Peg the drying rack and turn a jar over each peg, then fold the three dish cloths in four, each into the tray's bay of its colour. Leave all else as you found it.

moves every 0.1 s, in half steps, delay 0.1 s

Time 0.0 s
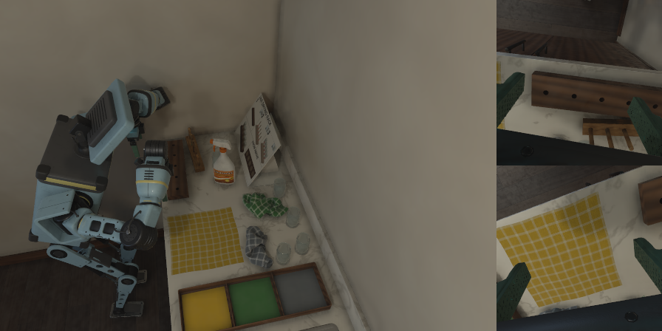C546 R421782497500600500489500599110e412762429 L382780557500600500489500599110e395762624

hold
B500499501
B501496504
B501492509
B502488514
B503484518
B504480522
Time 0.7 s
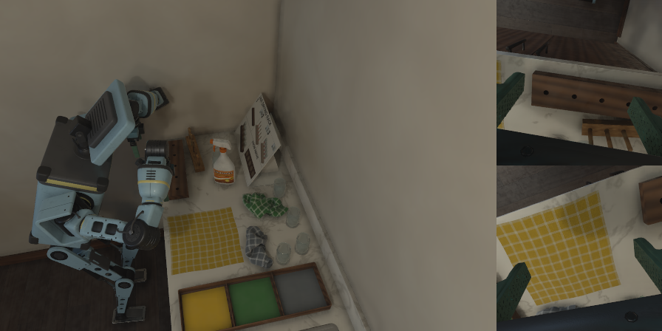C546 R422782496500600500487500599110e415762428 L382780556500600500487500599110e394762623

B504477526
B504474530
B505471533
B506469535
B507466538
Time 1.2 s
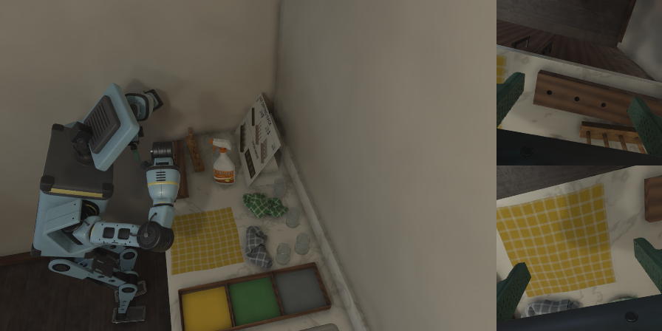C546 R428782495500600500477500597110e428762426 L382780550500600500477500597110e387762618

B507465540
B507464541
B507463542
B507462543
B507462543
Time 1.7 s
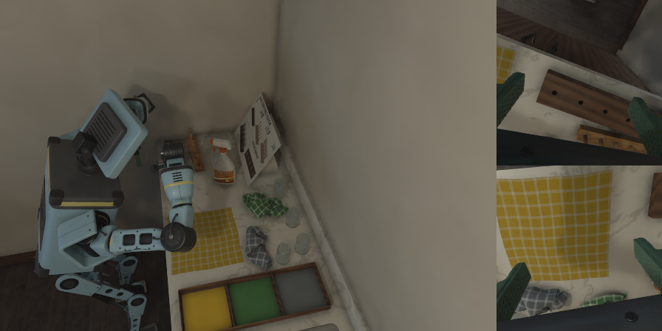C546 R438782494500600500462500592110e448762426 L384780541500600500462500592110e378762609

B507463542
B507464541
B507465540
B507466538
B506469536
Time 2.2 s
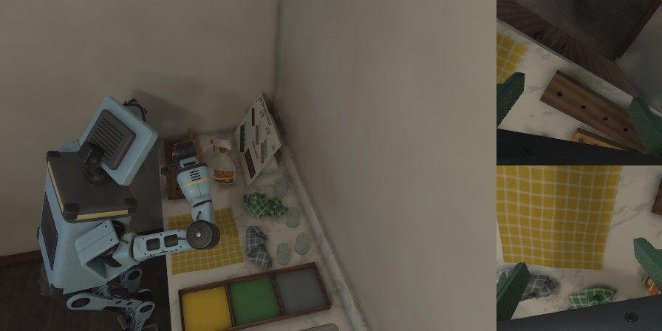C546 R448782494500600500448500585110e468762429 L387780532500600500448500585110e370762598

B505471533
B505474530
B504477526
B504480522
B503484518
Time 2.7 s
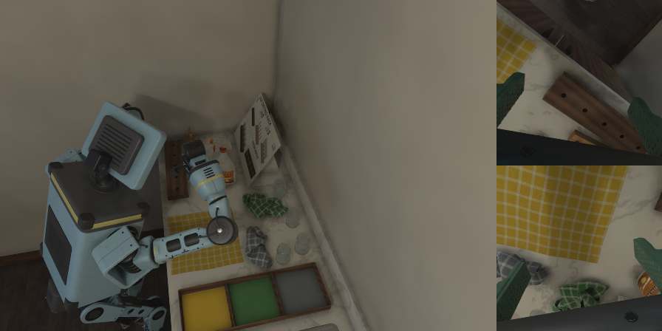C546 R456782495500600500437500578110e486762434 L390780525500600500437500578110e365762588

B502488514
B501492510
B501495505
hold
hold
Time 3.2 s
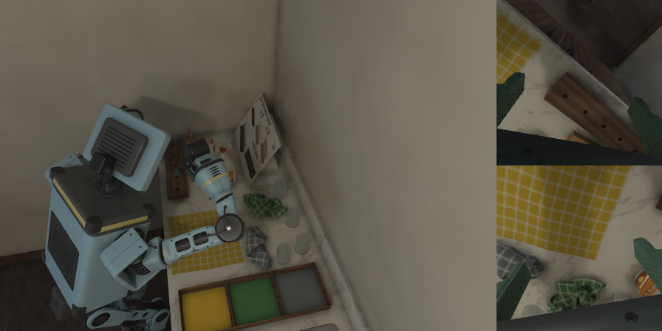C546 R458782496500600500434500575110e489762435 L391780523500600500434500575110e364762586

hold
hold
hold
hold
L511508535505490498493e461488516
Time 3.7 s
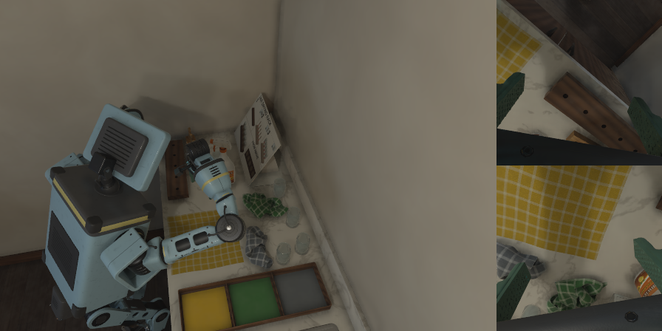C546 R458782496500600500434500575110e489762435 L392780524500600500434500575110e364762586

L521516572510478498486e423476528
L523520588510474496500e412468523
L525522589510474496494e419470516
L530518589510474496500e429470509
L531516590510474496493e441468501
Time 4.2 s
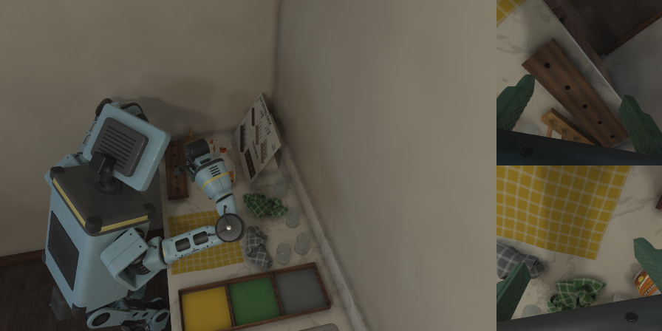C546 R458782496500600500434500575110e490762435 L398785546501600509419496558090e344754591

L531514591513474495500e451468497
L528516592513474495493e470488500
L526516592511476494500e481506505
L526518592510476496493e485496500
L527518590512474497500e492494499
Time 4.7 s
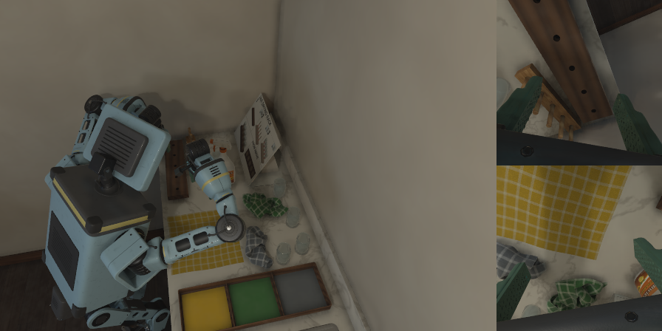C546 R458782496500600500434500575110e490762435 L405789568502598519408494539070e336752591

L528516586513474495494e502502501
L527522583510476496500
L528524582510478496496
L529526580510480496500
L528528577510480496496
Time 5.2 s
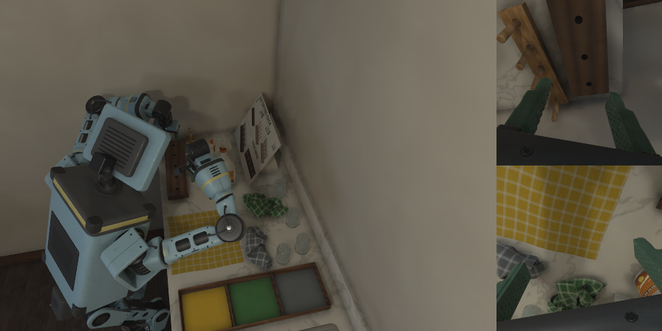C546 R458782496500600500434500575110e489762435 L412795591500596528402495517059e337753591

L527532575510482498500
L524534571508484497496
L523536569508484497500
L524538567508484497497e529514499
L526538566508486497500e529512497
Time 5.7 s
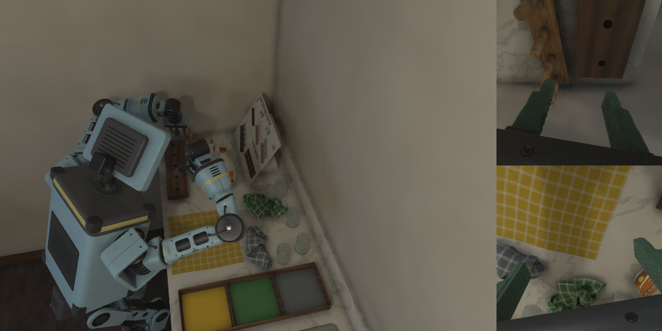C546 R458782496500600500434500575110e489762435 L418804611496594535400496500048e342758592

L525538565508488497497
L525538565508488497500
L524538567505486498497
L525536565505486498500
L525534559508488497500
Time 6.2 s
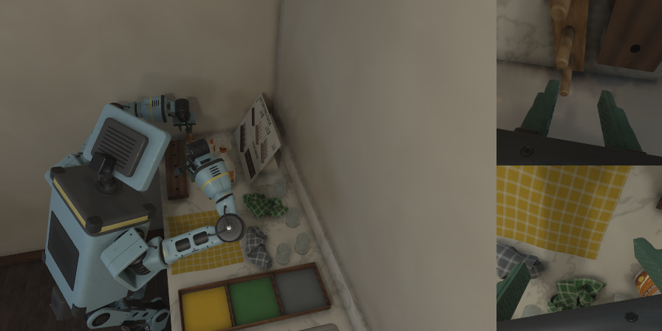C546 R458782496500600500434500575110e489762435 L424815632493592540401499485042e354764591

L516522533505492498500
L507508509
hold
hold
hold
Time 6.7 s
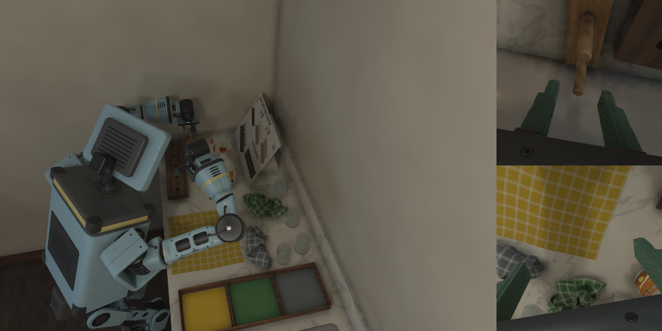C546 R458782496500600500434500575110e489762435 L426817636492591541402500481042e357766590

hold
L500522511
L497544523
L495556526
L496550524
L495540517
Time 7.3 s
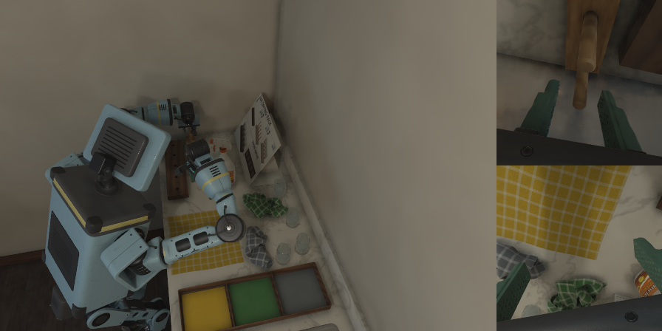C546 R458782496500600500434500575110e490762435 L426825640492591541402500481042e358771591

L495526511
L497514507
hold
hold
hold
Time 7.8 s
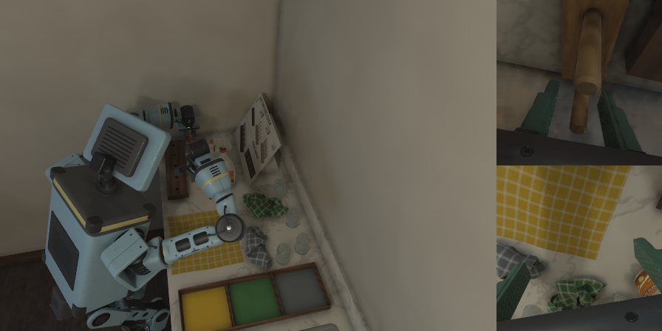C546 R458782496500600500434500575110e489762435 L425832643492591541402500481042e358774591

L501500498500500500460
L500500500500500500460
L500500500500500500462
hold
hold
hold
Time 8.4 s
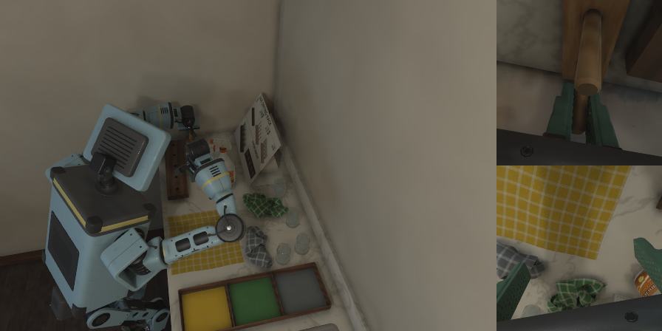C546 R458782496500600500434500575110e490762435 L425832643492591541402500481013e358774591

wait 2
L500490500
L500480500
L501474498
L500472500
L500464500
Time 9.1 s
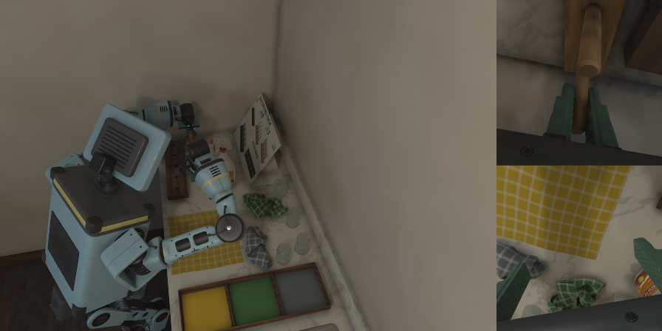C546 R458782496500600500434500575110e490762435 L425827643492591541402500481013e358773591

L497458497
L482462486
L462472473
L450486464
L444498459
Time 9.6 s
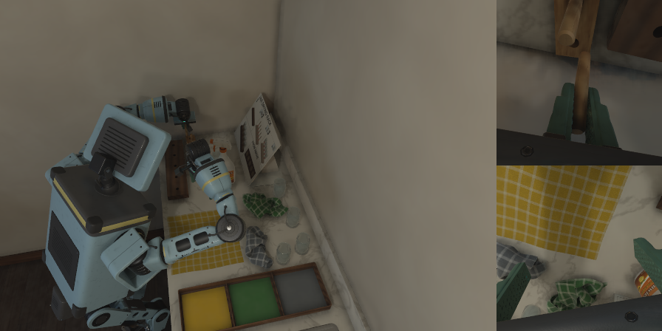C546 R458782496500600500434500575110e490762435 L420818639492590542402500481013e352767592

L440502457
L441504460e434492511
L450506465e446496503
L462510473e458500502
L480510485
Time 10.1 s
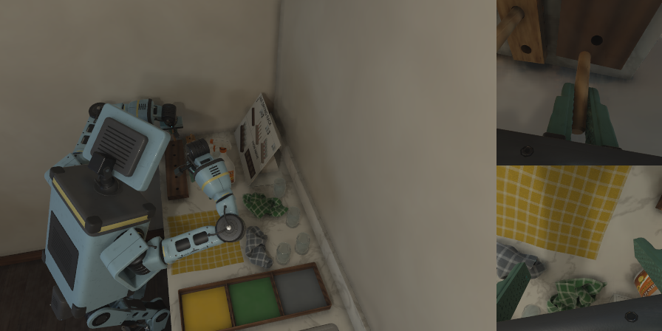C546 R458782496500600500434500575110e489762435 L405819628492591542402500481013e334766595

hold
hold
hold
L499510497
L499516497
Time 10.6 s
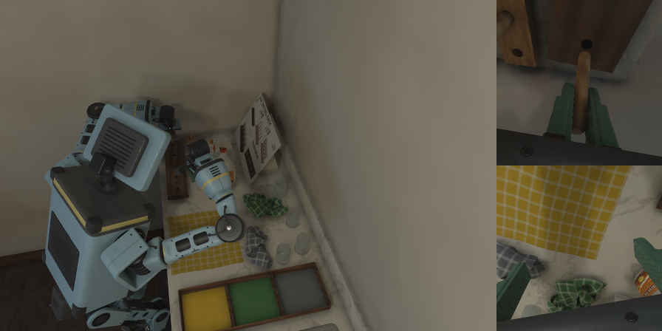C546 R458782496500600500434500575110e490762435 L404820627492591541402500481013e332766596

L498520499
L500518500
L501512498
hold
L500500500
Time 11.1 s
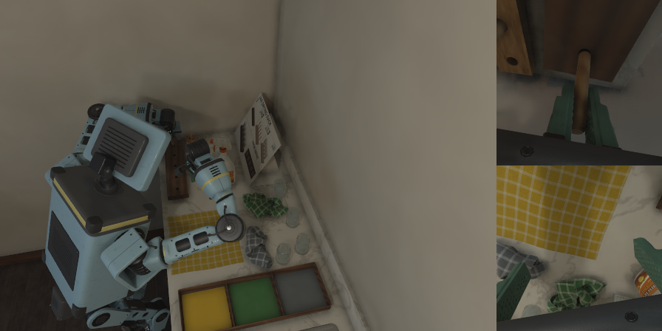C546 R458782496500600500434500575110e490762435 L404824626492591542402500481013e331768596

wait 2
L500504500
L499508502
L499510502
L500510500
L500510500
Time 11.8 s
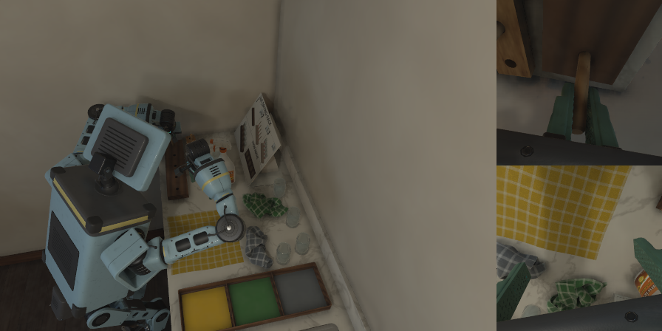C546 R458782496500600500434500575110e490762435 L403826627492591541402500481013e331768596

L500510500
hold
hold
L500500500
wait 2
L500504500
L500510500
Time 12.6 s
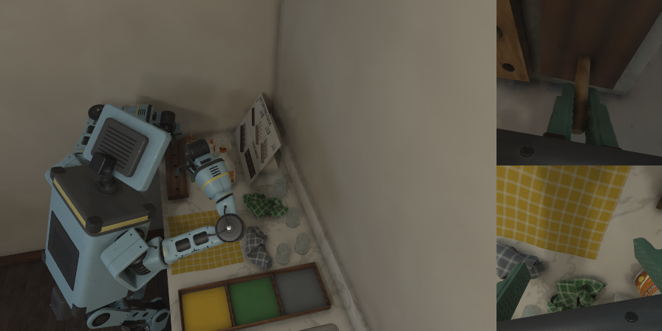C546 R458782496500600500434500575110e490762435 L403828627492591541402500481013e332769596

L500512500
L500510500
L500510500
L500512500
L500512500
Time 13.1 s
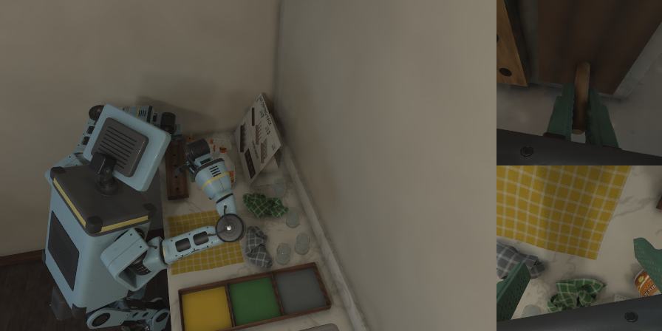C546 R458782496500600500434500575110e490762435 L403830627492591541402500481013e332770596

L500514500
L502516501
hold
hold
L499520502
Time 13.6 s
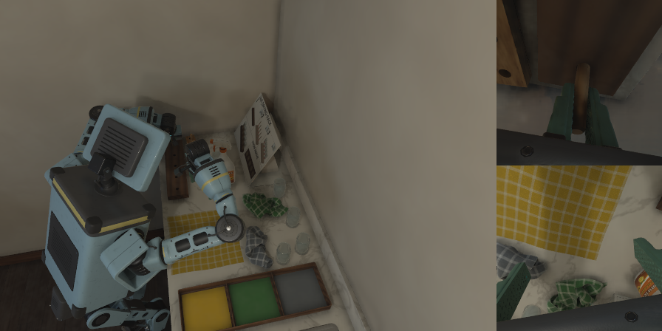C546 R458782496500600500434500575110e490762435 L404830627492590542402500481013e332770596

L501522503
L501526503
L501530503
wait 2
L501524503
L501518503
L502512501
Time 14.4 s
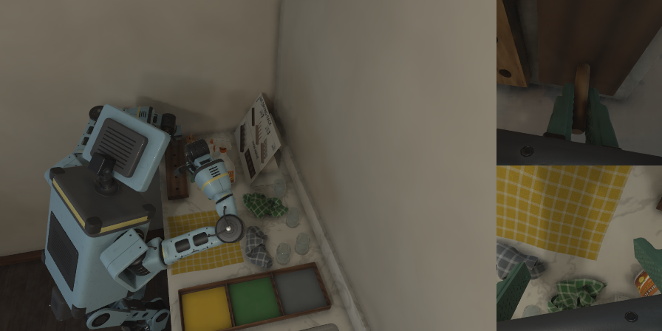C546 R458782496500600500434500575110e490762435 L404830626491590543402500481013e332771596

L502506501
L502500501
L499494502
L499494502
L500496500
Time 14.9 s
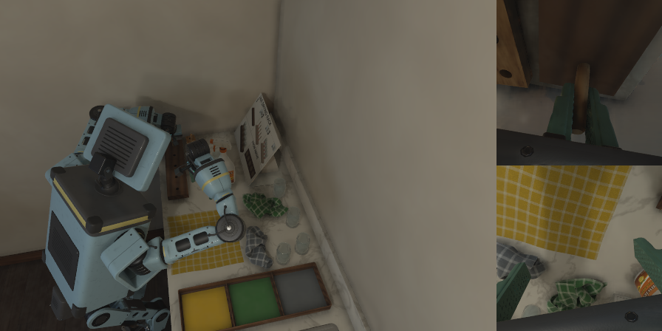C546 R458782496500600500434500575110e490762435 L404830627492591541402500481013e332770596

hold
hold
L500488500
L500478500
L500472500
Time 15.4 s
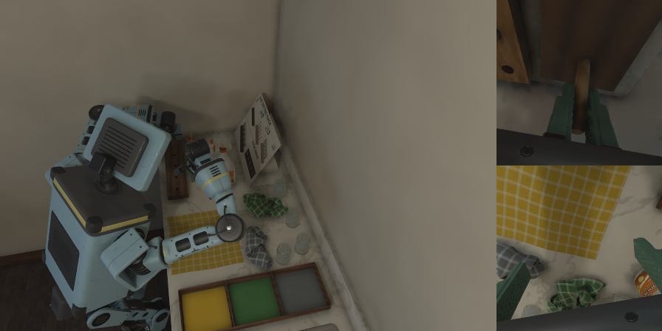C546 R458782496500600500434500575110e489762435 L404828627492591542402500481013e332770596

L497478501
L500492500
L500510500
L500518500
L500520500
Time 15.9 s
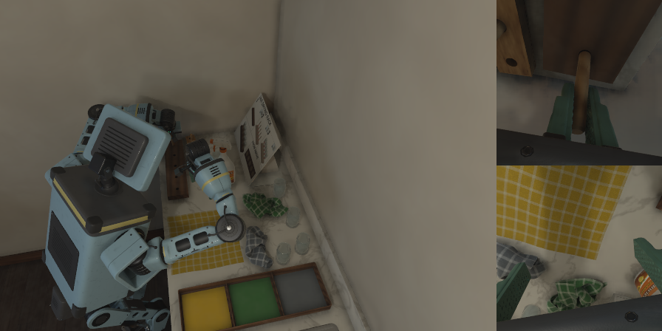C546 R458782496500600500434500575110e489762435 L404826627492591541402500481013e332769596

L500520500
L500518500e500500500
L500516500
L500512500
L500514500
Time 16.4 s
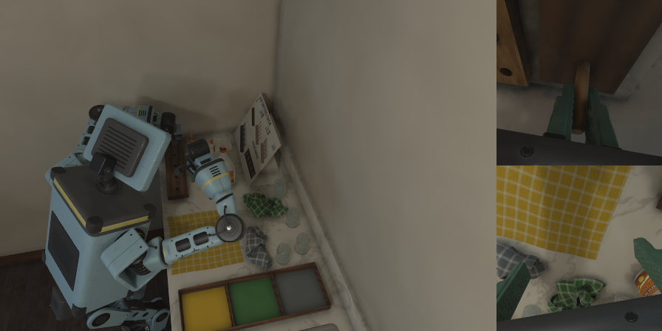C546 R458782496500600500434500575110e490762435 L404830627492591541402500481013e332770596

L500514500
L499520502
L499526502
L499532502
L499538502
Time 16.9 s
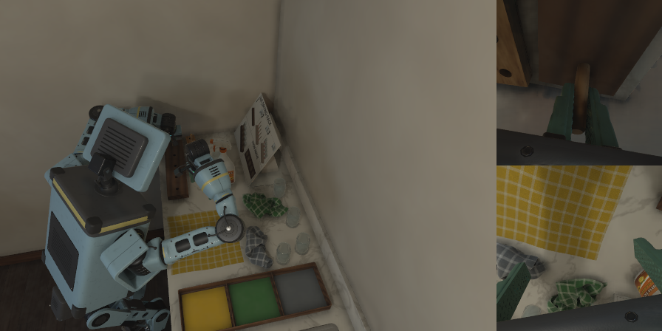C546 R458782496500600500434500575110e489762435 L404830627492590543402500481013e332770596

L499544502
L499548502
L499550502
hold
L498548504
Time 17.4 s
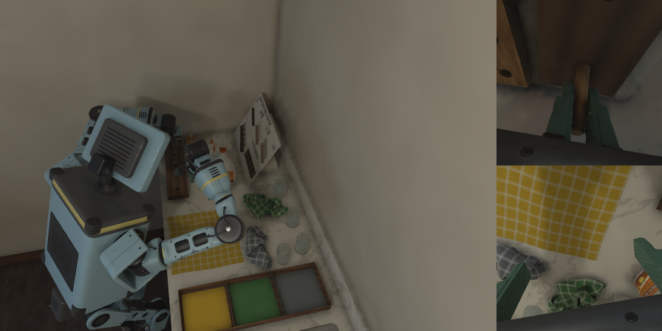C546 R458782495500600500434500575110e490762435 L404831626492590544402500481014e333770596

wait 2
L498540504
L498532504
L498526506
L498518506
L498512504
L498504504
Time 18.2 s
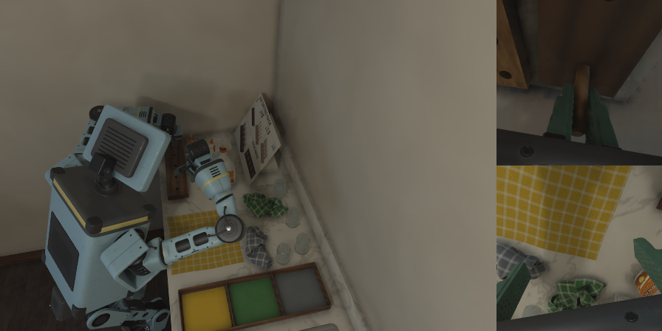C546 R458782496500600500434500575110e490762435 L404831626492590542402500481013e332771596

L498498504
L499492502
L499490502
hold
hold
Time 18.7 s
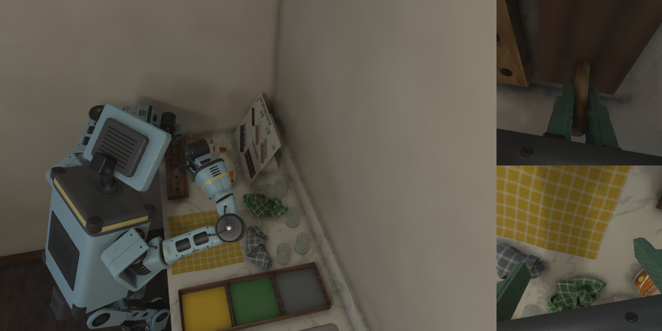C546 R458781496500600500434500575110e489762435 L404830627492591541402500481013e332770596

hold
L500506500
L500510500
L499514502
L499512502
L499508502
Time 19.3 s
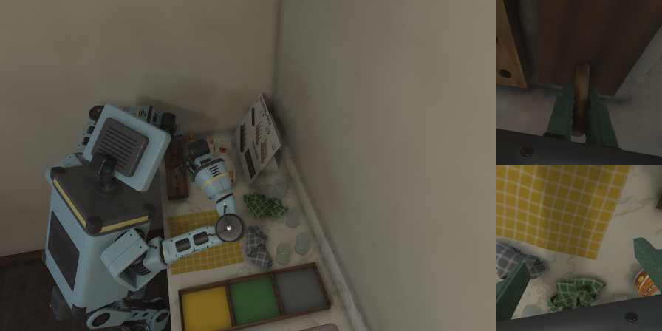C546 R458782496500600500434500575110e489762435 L404831627492591541402500481013e332771596

hold
hold
L499508502500500500529
hold
hold
hold
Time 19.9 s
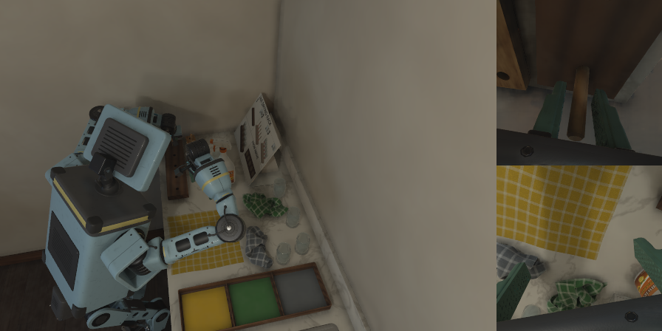C546 R458782496500600500434500575110e490762435 L403832627492591541402500481036e332771597

hold
hold
hold
hold
L500474496
L499448491
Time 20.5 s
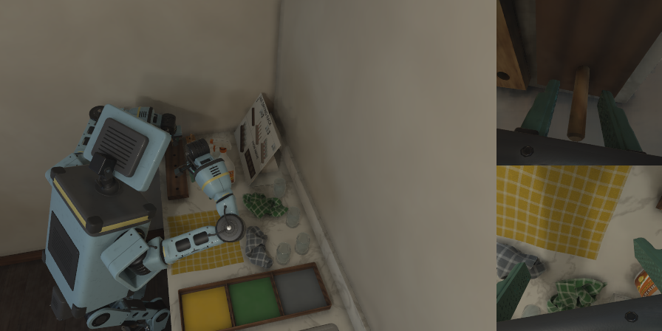C546 R458782496500600500434500575110e490762435 L403831627492591541402500481042e332771597

L503438488
L507442488e505470493
L527450492499504502500
L552458496500508500500
L572480498500512500500
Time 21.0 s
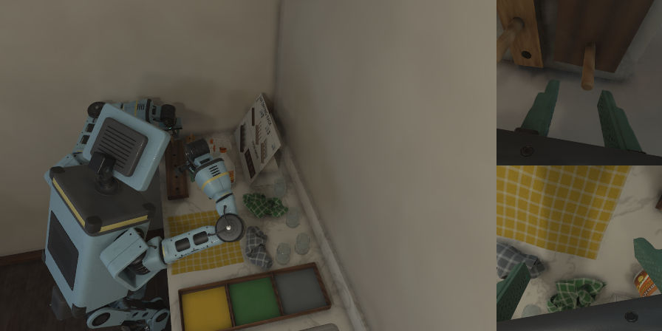C546 R458781496500600500434500575110e489761435 L408816624493591541401500483042e333764595

L585492499500514500500
L584510501500512500500
L574522505500512500500
L547538511
L524550515501504498500
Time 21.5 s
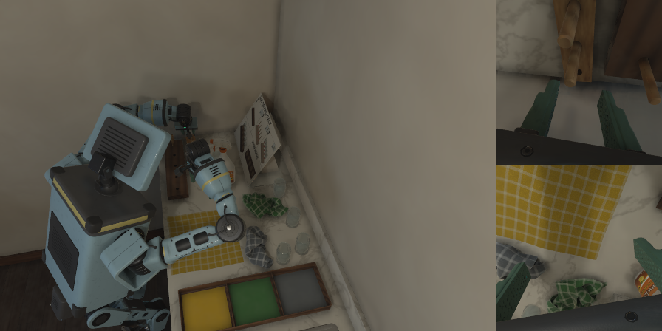C546 R458782496500600500434500575110e489762435 L428817625497591542400499495042e352765592

L506556518
L499554517
L498542514
L499530513
L499516508
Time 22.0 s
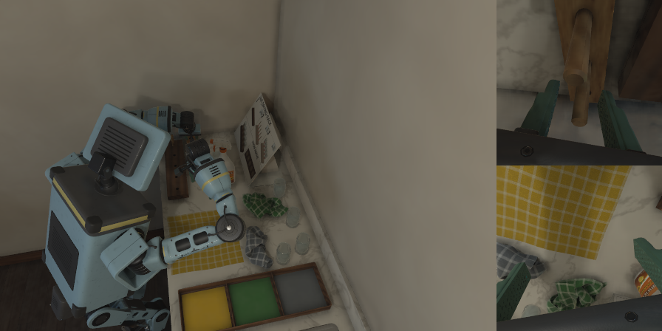C546 R458782496500600500434500575110e489762435 L430830629498591542400500495042e355771592

hold
hold
hold
L500500500500500500460
L500500500500500500460
L500500500500500500465
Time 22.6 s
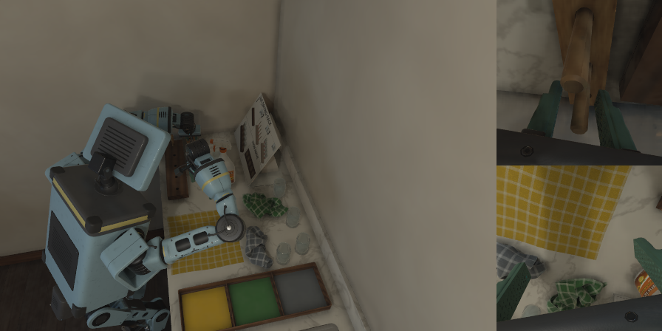C546 R458782496500600500434500575110e489762435 L430832630498591542400500495028e355773592

hold
hold
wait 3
L498488499
L498476499
L500468500
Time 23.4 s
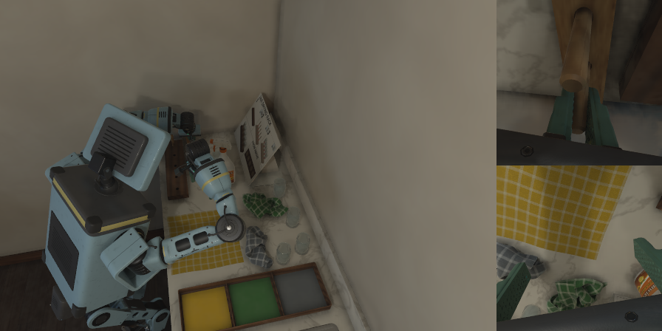C546 R458782496500600500434500575110e489762435 L429831630498591542400500495013e355772592

L499464497
L495458491
L486456483
L467470466e462474508
L450484448
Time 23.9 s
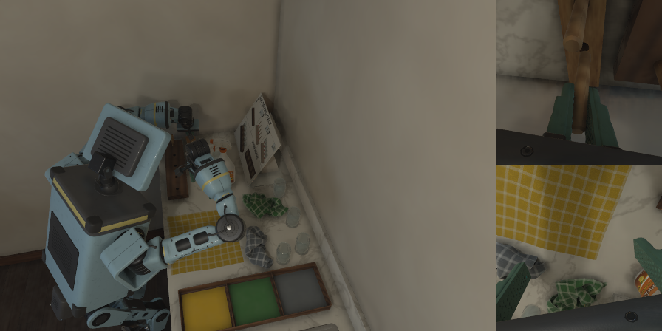C546 R458782496500600500434500575110e489762435 L428820628498591542400500495013e353767592

L441498440
L443500441
L442506443
L447506447
L462516462
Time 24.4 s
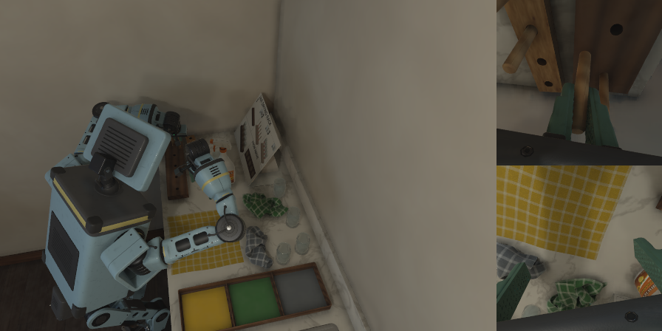C546 R458782496500600500434500575110e490762435 L413819613499591542400501496013e337764595

L480524481
L492520492
L499508497
hold
hold
